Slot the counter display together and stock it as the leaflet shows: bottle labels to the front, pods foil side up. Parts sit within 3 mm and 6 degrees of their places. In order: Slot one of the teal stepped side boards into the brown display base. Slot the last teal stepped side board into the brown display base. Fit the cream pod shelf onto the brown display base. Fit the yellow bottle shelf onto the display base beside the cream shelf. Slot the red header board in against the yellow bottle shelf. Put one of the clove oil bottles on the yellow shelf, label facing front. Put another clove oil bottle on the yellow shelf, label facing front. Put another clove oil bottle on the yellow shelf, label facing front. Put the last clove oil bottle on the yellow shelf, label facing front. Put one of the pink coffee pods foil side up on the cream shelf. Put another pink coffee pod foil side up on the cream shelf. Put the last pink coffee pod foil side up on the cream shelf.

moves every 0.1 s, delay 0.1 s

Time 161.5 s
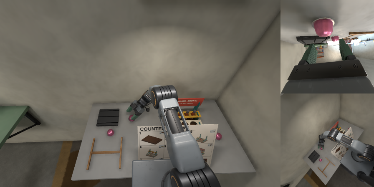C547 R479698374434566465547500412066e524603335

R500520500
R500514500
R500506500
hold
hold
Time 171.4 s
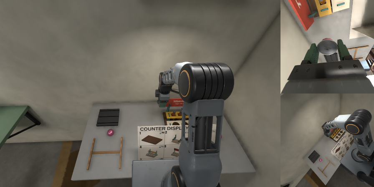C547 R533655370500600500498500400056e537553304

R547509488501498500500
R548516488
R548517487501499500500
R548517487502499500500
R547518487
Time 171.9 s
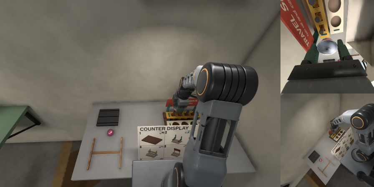C547 R561659363498600502501502400056e547552301

R547518488501499499500
R547519488501499499500
R545522488501499499500
R542527488501499499500
R533534492
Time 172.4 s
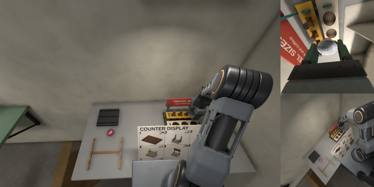C547 R586670356498600504503504400056e560556303

R522539495
R511537497
R503529499
R500516500
hold
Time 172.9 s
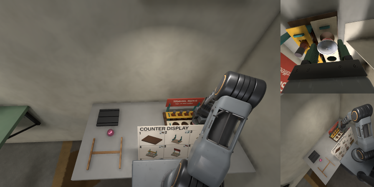C547 R594687354499600504503504400056e570567311

hold
hold
hold
R501510501500499500500
R502519502500498499500
R502521501500498499500
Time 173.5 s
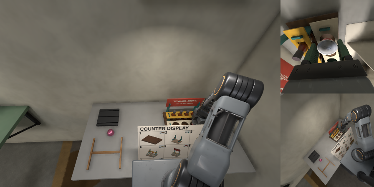C547 R594690354499600505503505400056e571569312

R501516500
R500509500
hold
hold
hold
R500500499500500500515
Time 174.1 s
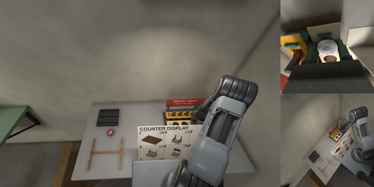C547 R595697354500600505505505400056e573574315

R500500499500500500504
hold
hold
hold
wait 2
R500490500
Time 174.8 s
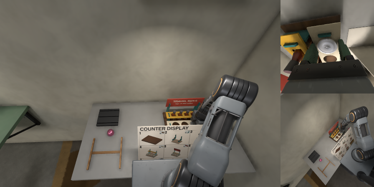C547 R595697354500600505505505400060e573574315

R501480500500501501500
R506471498500505503500
R513469494499511507506
R522478490499518513500
R529491488499524517500
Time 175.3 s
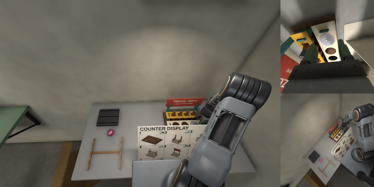C547 R597686353495600504497504400060e573568309

R532499488501526520500
R532502488504526520500
R533503488507526520500
R534504489510525520500
R534506490512525518500
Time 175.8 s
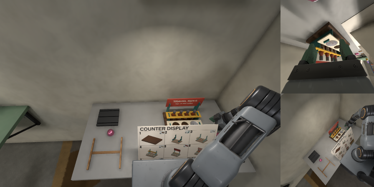C547 R616684346462590523447499415066e589574301

R533508491514524517500
R532515491515522514500
R528521492514519511500
R516525495509512506500
R505524499
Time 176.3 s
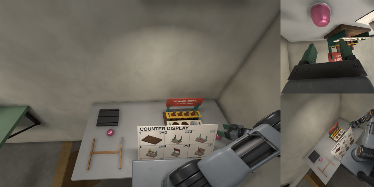C547 R632691341456567560418499442066e605590290

R499515501
R499505500
R500500499500500500500
R500500500
hold
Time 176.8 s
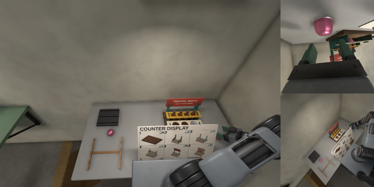C547 R633696341457566561418499443066e608596290

hold
hold
R500512500
R500523500500500499500
R500526500
R500520500
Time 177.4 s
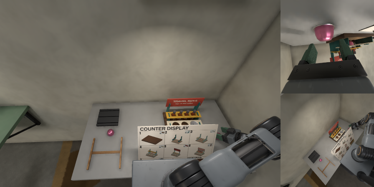C547 R633701341457567561418499443066e609600290

R500512500
R500504500
hold
R500499500499500500478
hold
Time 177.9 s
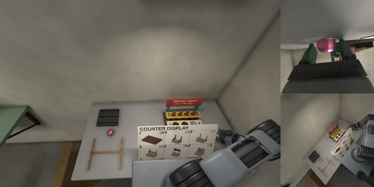C547 R633707341458567561418500443066e610605291

R500500500500500500500
hold
hold
hold
hold
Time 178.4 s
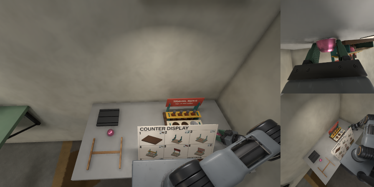C547 R633707341458567561418499443048e610605291

hold
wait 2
R500488500
R498477499498500501500
R487474495488497504500
R475477490478493508500
